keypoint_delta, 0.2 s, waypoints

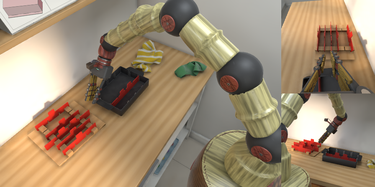R -219 800 686, -34 82 -46, -81 0 59, 20. Camera 927, 1 74 67, 100 -1 0

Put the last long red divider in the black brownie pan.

R464501463495499499496499501
